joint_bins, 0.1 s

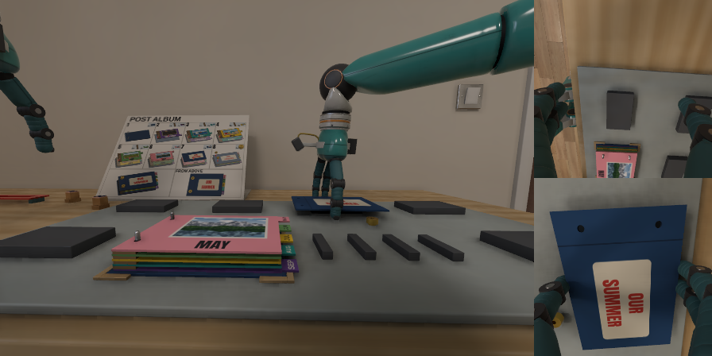R joints 115 53 -79 83 97 -84 57, 590 -117 28, 4 5 -100, 100 -4 4, 113, tips 0 -66 146, 12 65 147, -12 65 147. L joints 111 104 -65 116 111 -99 -139, 416 361 143, -1 0 -100, 100 1 -1, 124, tips 0 71 146, 12 -70 147, -12 -70 146. Torso joints 381. Base. Head 1 6. Camera 187 2 118, 99 2 -10, 2 -100 0

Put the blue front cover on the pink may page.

131 129 130 128 130 124 129 200 128 128 128 128 128 128 128 128 128 128 128 128 128 128 128 128 250 128 128 128 128 128 128 128 128 128 128 128 128 128 128 128
